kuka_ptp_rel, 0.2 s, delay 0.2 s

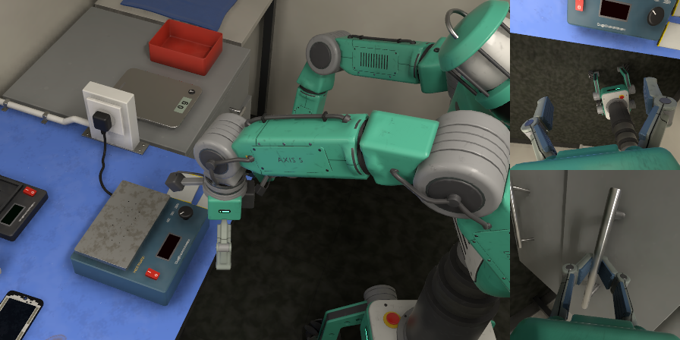R joints 69 42 31 81 -15 57 -111, 509 -520 72, 78 -30 -55, 51 -20 83, 4. L joints 144 -7 24 81 -9 -64 28, 541 83 582, 0 0 -100, 0 -100 0, 116. Torso joints 158. Base. Camera 548 721 1450, -5 -67 -74, -100 2 5

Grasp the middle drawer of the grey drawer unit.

R: PTP_REL {A1 -0.20, A2 0.44, A3 -0.69, A4 3.08, A5 -0.43, A6 3.11, A7 0.04}
R: GRIP(0.0)
SET_base({forward -0.3, left 0.2, turn_left -0.03})
